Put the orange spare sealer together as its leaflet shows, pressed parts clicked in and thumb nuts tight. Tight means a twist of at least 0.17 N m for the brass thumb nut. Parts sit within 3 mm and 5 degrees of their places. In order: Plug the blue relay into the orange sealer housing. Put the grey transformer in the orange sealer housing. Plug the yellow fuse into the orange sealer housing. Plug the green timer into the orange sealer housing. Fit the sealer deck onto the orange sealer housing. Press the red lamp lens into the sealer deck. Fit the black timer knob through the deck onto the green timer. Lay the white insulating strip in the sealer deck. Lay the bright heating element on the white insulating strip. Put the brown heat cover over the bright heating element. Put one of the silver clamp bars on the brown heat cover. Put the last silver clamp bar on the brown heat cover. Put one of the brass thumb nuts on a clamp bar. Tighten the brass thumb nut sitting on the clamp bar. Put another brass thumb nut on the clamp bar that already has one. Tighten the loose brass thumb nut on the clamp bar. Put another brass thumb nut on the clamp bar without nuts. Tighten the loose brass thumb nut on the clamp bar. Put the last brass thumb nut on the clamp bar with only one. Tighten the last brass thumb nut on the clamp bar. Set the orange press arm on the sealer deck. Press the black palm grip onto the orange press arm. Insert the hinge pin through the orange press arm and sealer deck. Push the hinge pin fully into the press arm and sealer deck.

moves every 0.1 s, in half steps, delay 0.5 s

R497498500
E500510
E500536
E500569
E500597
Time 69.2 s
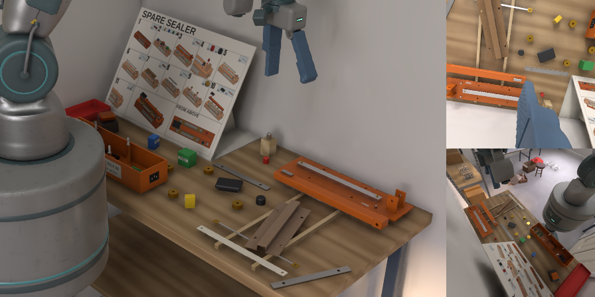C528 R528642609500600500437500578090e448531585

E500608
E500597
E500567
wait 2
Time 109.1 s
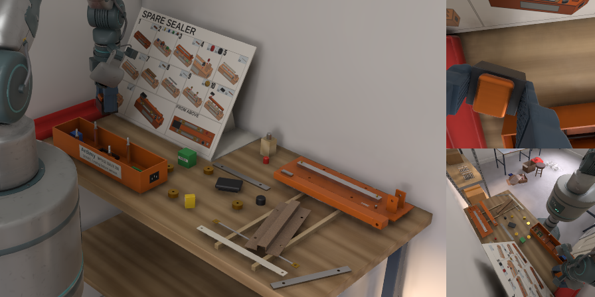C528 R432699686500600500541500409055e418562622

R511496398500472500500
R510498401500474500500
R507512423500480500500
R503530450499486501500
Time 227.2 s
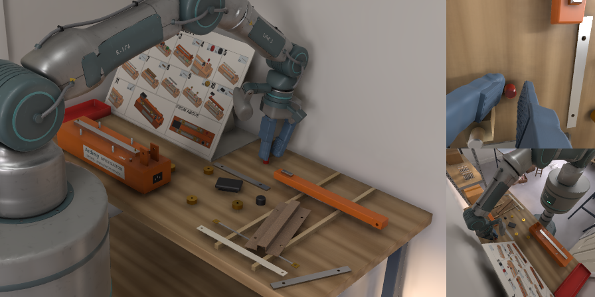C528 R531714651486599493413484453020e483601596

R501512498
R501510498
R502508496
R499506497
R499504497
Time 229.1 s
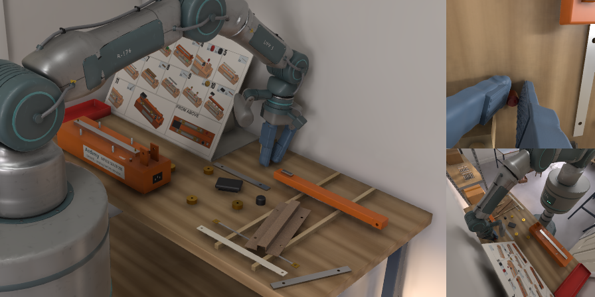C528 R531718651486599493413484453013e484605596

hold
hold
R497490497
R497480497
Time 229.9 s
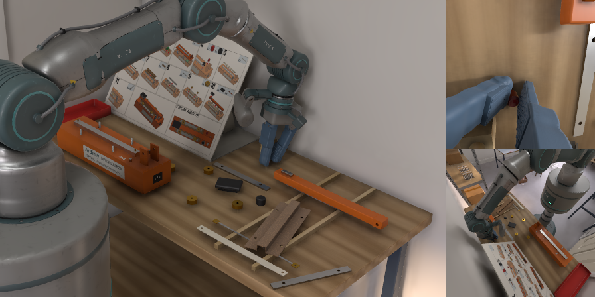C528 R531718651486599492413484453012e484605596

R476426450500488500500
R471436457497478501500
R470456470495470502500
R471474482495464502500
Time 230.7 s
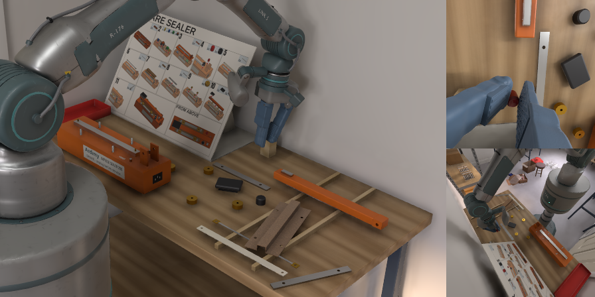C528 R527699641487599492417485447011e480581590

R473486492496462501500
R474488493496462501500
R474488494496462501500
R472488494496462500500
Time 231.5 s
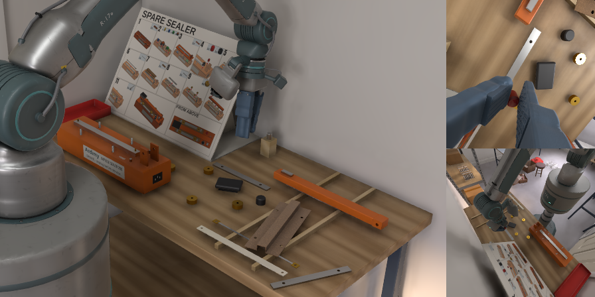C528 R515693638495598480460479411011e470571592

R474488494496462501500
R473488494498462500500
R473490494498462500500
R474488493496462500500
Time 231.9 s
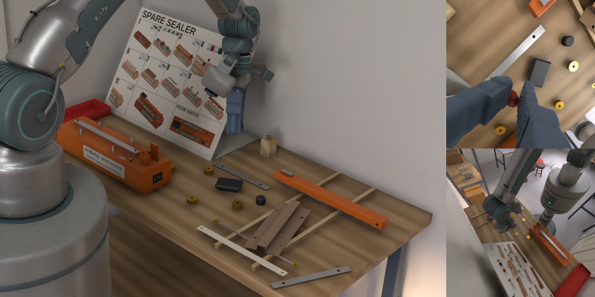C528 R509691637501597476486477404011e464567593

R474488495496462500500
R474488495496462500500
R472488495496462501500
R472488495496462501500
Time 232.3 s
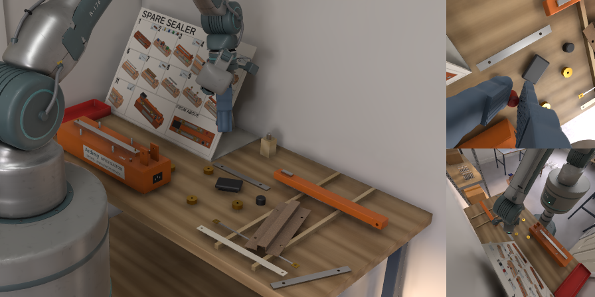C528 R504689636507597475509474404011e460564592

R474486496497460501500
R472488495497460501500
R465488494496462500500
R455492498496464500500
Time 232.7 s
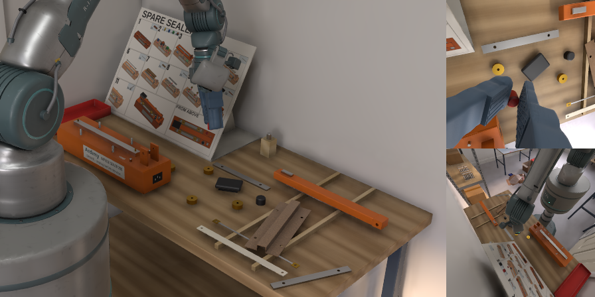C528 R498687636514596475539472412011e454559592

R437494502497472501500
R418498506499480502500
R407500509500490500500
R410504509
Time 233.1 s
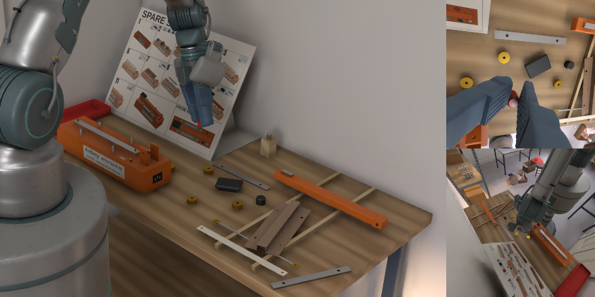C528 R493685635520595478562470427011e448554590

R426516501
R450528493
R472534489
R487532488
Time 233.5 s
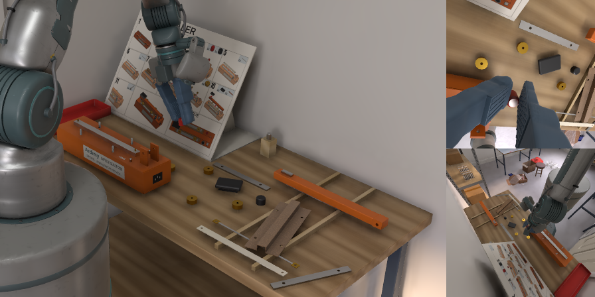C528 R478685636525595480574468441011e439551591

R494524489
R497518489
R498508493
hold
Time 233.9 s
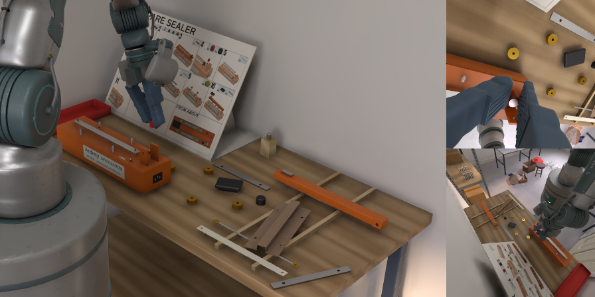C528 R465689637525595480574468441011e434552594

hold
hold
hold
hold
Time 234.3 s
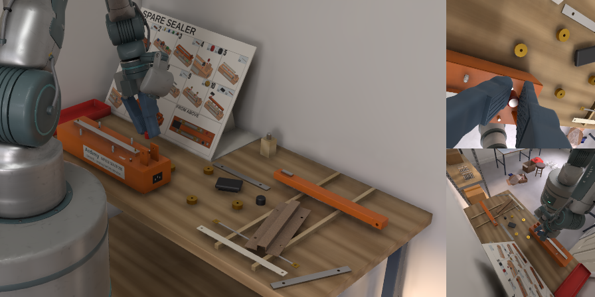C528 R464694635525595480574468441011e434554596

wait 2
R503502494
R505506491
R506512487
R506514487
R505514491
R503512494
R501508496
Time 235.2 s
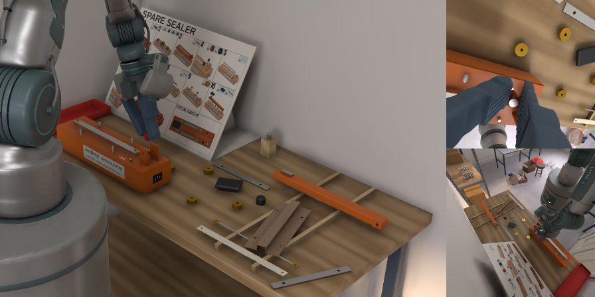C528 R464695635525595480574469441011e434555596

R500504497
R500502497
hold
hold
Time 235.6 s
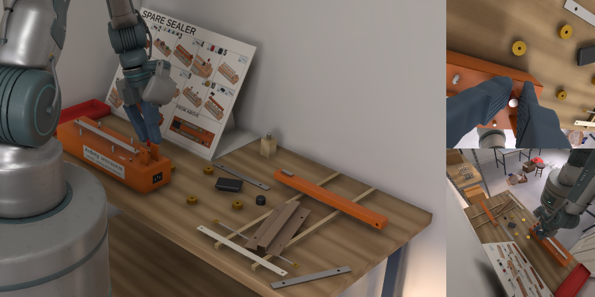C528 R465698633525595480574469441011e436556597

R500496497
hold
R500498497
R500500497
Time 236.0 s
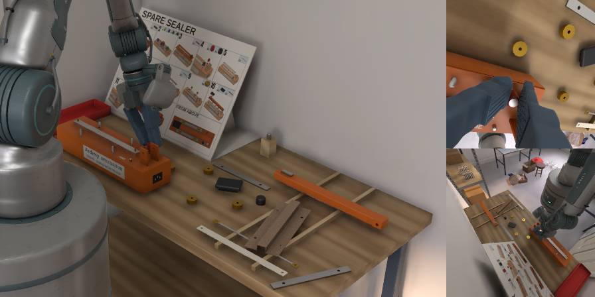C528 R465700633525595480574469441011e436557598

R500502497
R500502497
R500502497
R500502497
R500504497
R500506497
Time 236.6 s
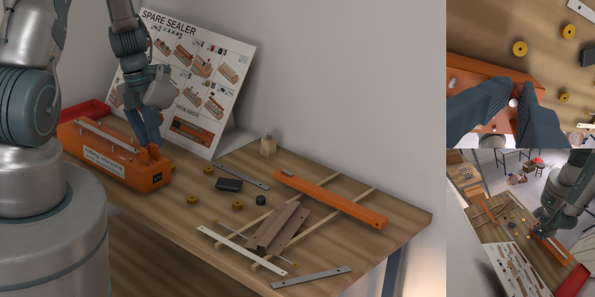C528 R465700633525595480574469441011e436557598

hold
hold
R500502497
R499500499
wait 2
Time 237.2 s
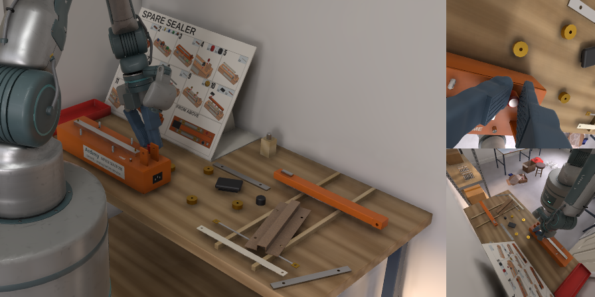C528 R465701633524595480575469441011e436558598

hold
R498498496
hold
R499500499
hold
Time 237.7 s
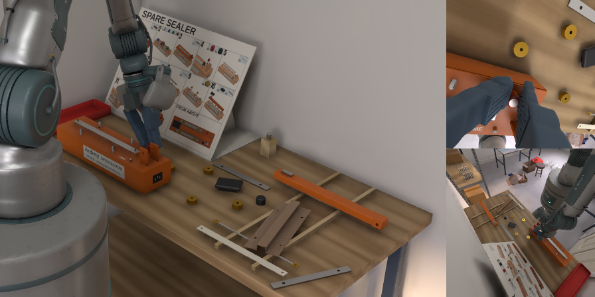C528 R465701633525595480574469441011e436558599

R500498497
hold
hold
R500500497
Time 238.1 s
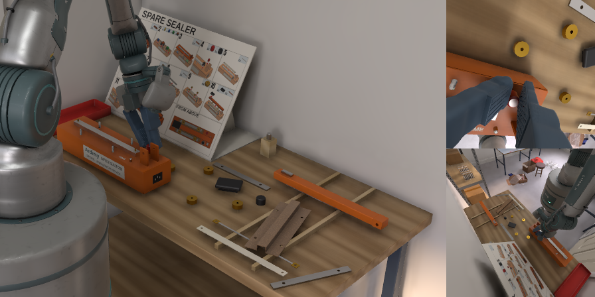C528 R465701633525595480574469441011e436558599

hold
R500502497
R499504499
R499506499
R500504497
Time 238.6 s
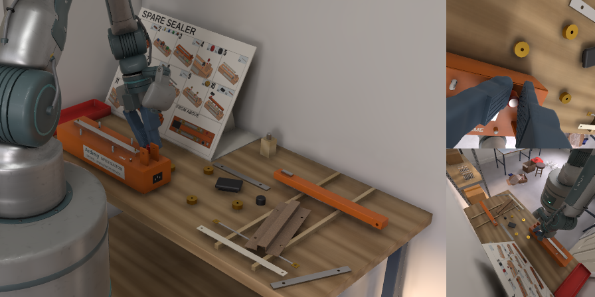C528 R465701633525595480574469441011e436558599

R500504497
R500506497
R500508497
hold
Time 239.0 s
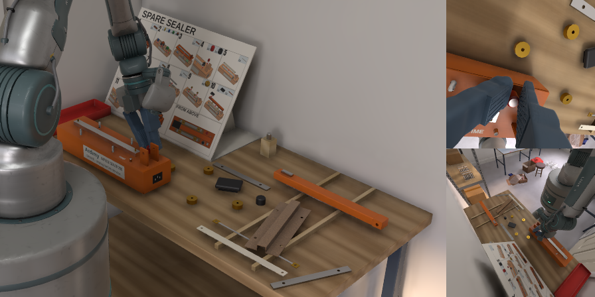C528 R465702633525595480574468441011e436559599

hold
R501512499
R501514499
hold
hold
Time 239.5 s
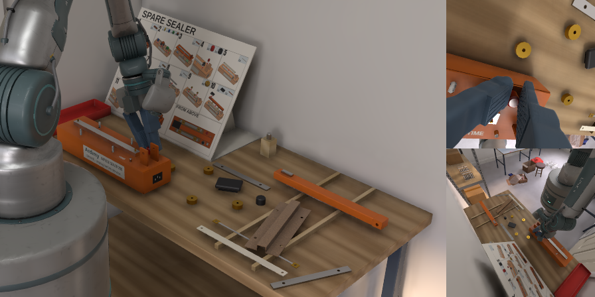C528 R465703633524595480575469441011e436559600

R500512497
R500510497
R500506497
R500502497
R500498497
R500496497
R500494497
R500492497
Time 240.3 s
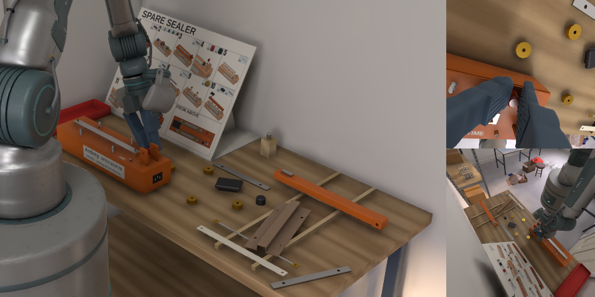C528 R465703633524595480575469441011e436559600

hold
hold
hold
R499498499
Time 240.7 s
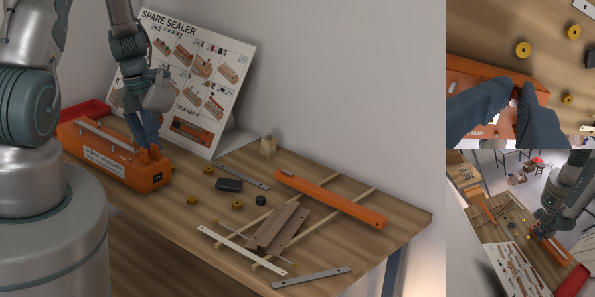C528 R465703633525595480574469441011e436559599

R499502499
R499504499
R499504499
hold
hold
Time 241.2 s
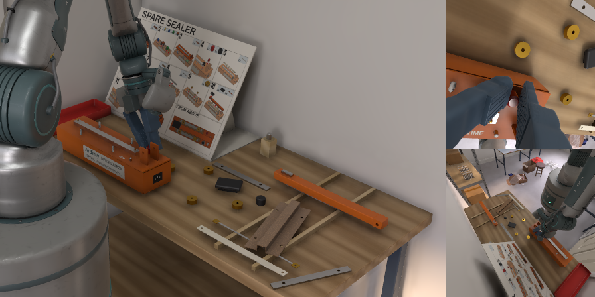C528 R465702633525595481574469441011e436558599

R500502497500500500515
R500500497500500500507
R500498497
R501498496
hold
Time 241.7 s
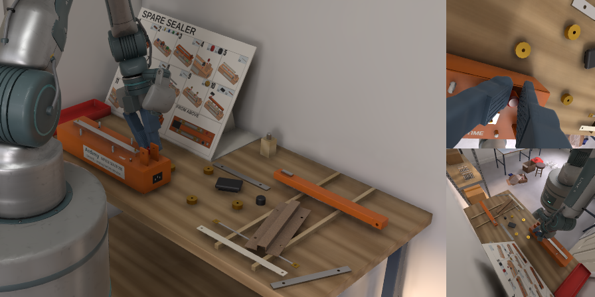C528 R465702633525595480574468441011e436559600

hold
hold
hold
hold
R500486497
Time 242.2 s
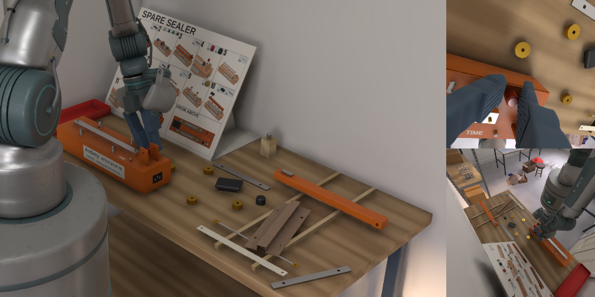C528 R465702633525595480575468441018e436559599

R499472499
R501456499
R505450497501502501505
R519452490504512501500
R536460481504522501503
R548478475505530504500
R554492474506532505500
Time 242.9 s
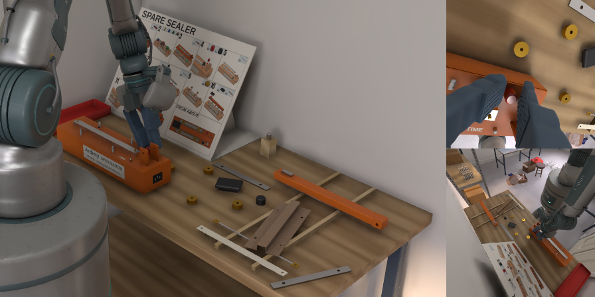C528 R465699633525595480575468441018e435556597

R555500470507534505500
R556498471505534503504
R555498471505536503500
R556498472507536503505
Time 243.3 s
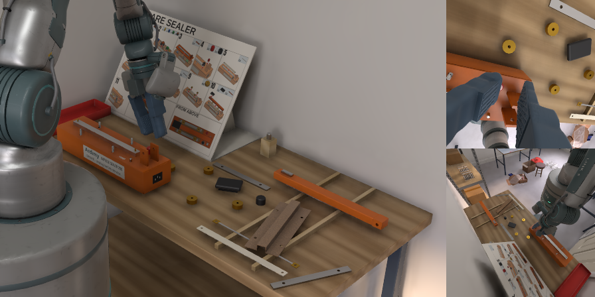C528 R470690631522596480568471433023e439551591

R558500470507534505500
R559502470507532505500
R567512463505528504500
R576520456504520501500
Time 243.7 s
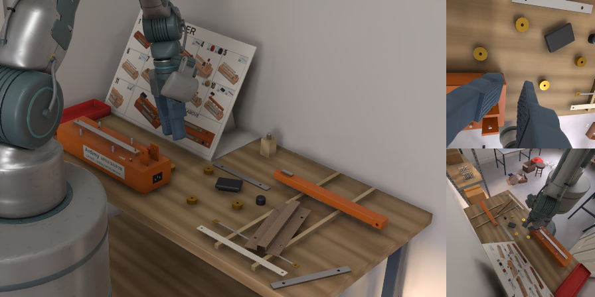C528 R482690626513597480551476417025e448551587

R580530452502510500504
R578536454
R576540453500500498497
R575540455
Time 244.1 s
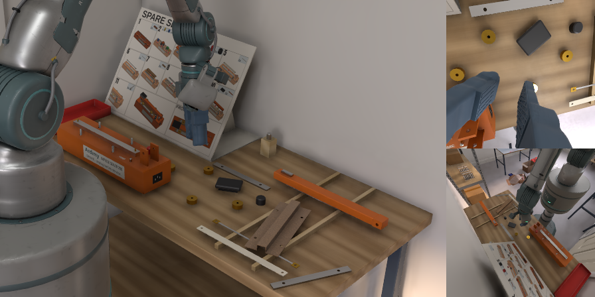C528 R494691620505598483530482406026e458553583

R571542456
R560546462
R536546477
R513542492
